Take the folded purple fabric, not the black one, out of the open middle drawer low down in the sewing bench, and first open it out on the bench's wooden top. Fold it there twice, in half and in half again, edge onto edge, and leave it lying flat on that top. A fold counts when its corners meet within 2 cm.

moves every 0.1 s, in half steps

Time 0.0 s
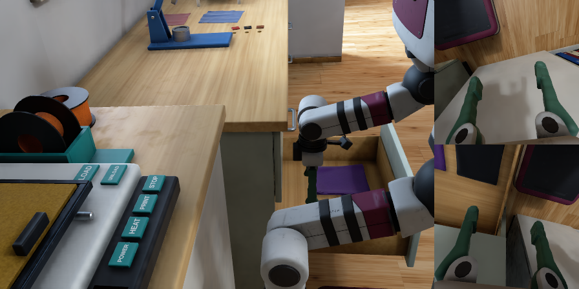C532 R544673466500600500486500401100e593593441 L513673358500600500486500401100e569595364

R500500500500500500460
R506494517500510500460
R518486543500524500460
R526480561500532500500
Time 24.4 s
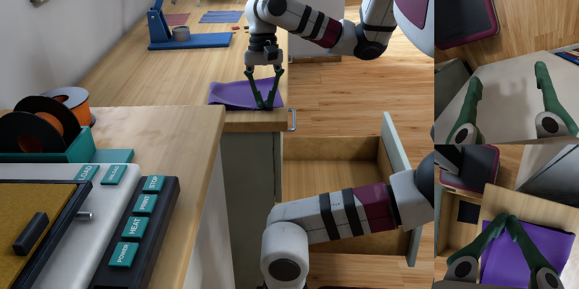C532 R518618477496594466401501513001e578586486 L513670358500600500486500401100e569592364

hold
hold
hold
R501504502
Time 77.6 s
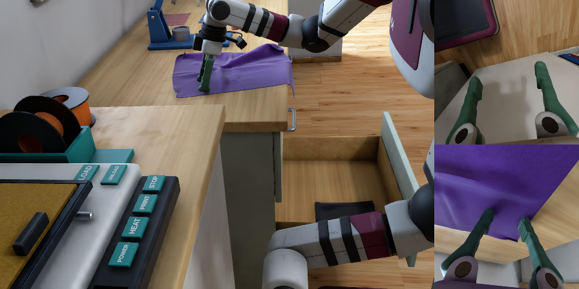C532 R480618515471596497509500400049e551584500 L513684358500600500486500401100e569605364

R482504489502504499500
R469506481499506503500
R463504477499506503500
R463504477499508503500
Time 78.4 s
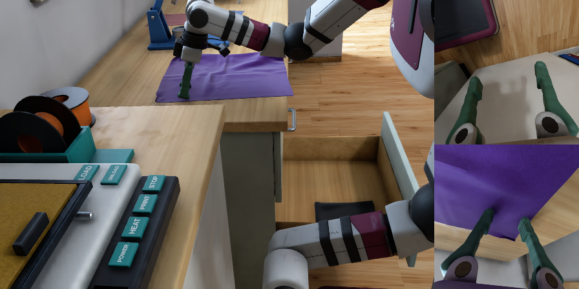C532 R467618507470595500499500400049e539584489 L513684358500600500486500401100e569605364

R472504469500508500500
R475504465500508500500
R474504463500510500500
R476504463500510500500
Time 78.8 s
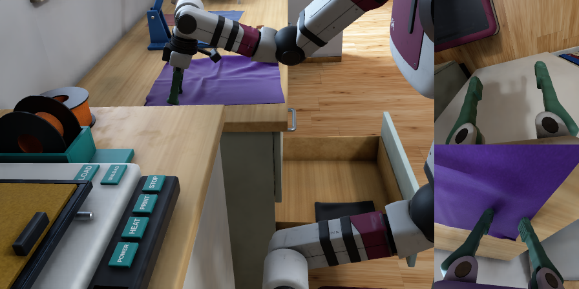C532 R462618501470595502493500400049e533584482 L513684358500600500486500401100e569605364

R477504464502510499500
R479504468500508500500
R486504480500504500500
R496504491
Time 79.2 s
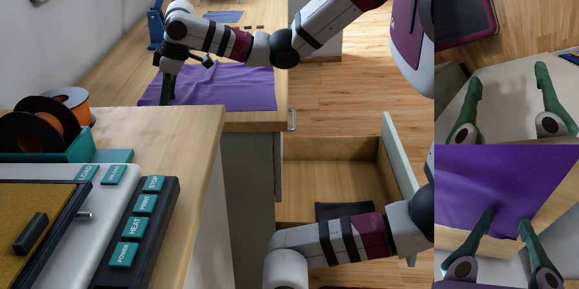C532 R457618494470595504487500401049e529583476 L513684358500600500486500401100e569605364

hold
hold
R499480507498502501490
R498460519496502506490
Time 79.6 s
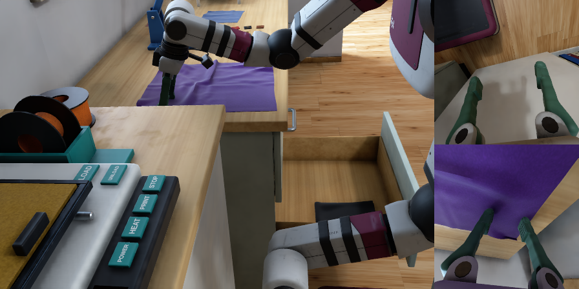C532 R457616494470595504486500401049e529583476 L513684358500600500486500401100e569605364

R498456552500508509482
R503468582504514509500
R503474598505516511500
R504478599506516513500
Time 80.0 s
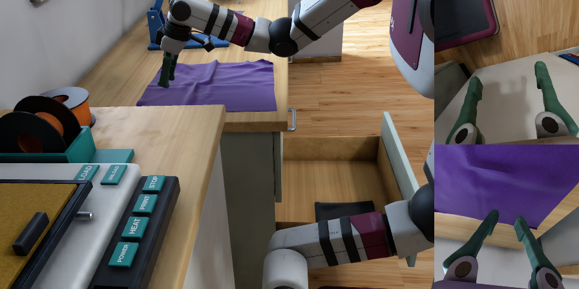C532 R457608510464593508478500403031e531579487 L513684358500600500486500401100e569605364

R502484598507514515500
R500490599506514517500
R500500599506516517500
R498506600506516517500
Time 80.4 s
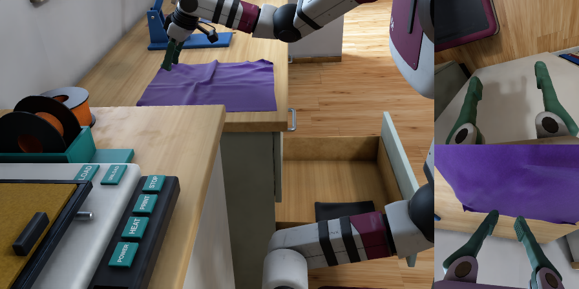C532 R457606532455588517467501406031e536575498 L513684358500600500486500401100e569605364

R499508602506516517500
R500506595506514517500
R500502557505508511500
hold
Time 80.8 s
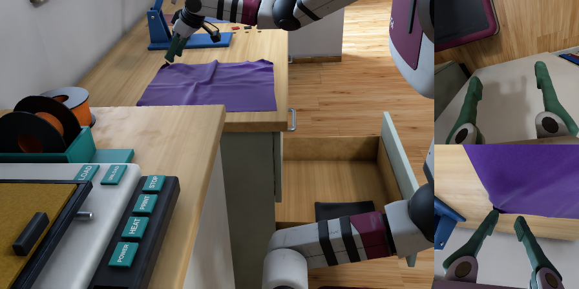C532 R458608550448582524458500409031e537570503 L513684359500600500486500401100e569605364

R497498499
R499500498
R506500499
R542498496493496490500
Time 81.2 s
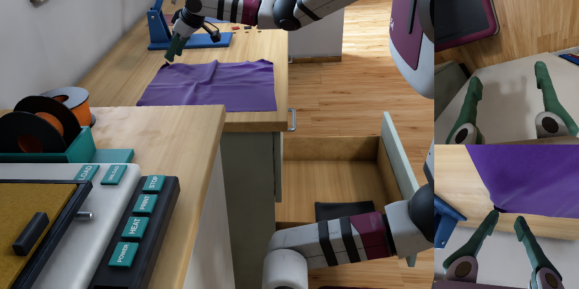C532 R458607550448582524458500409031e538571503 L513684358500600500486500401100e569605364

R579492494488494479500
R599490494488492475500
R603490494488490475500
R601492495490490474500
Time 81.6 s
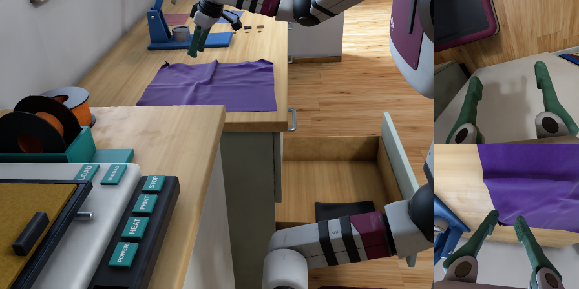C532 R477605549461591515463500407031e552571512 L513684358500600500486500401100e569605364

R600494493490492474500
R601498490489494472500
R601504490489496472500
R601508490489498472500
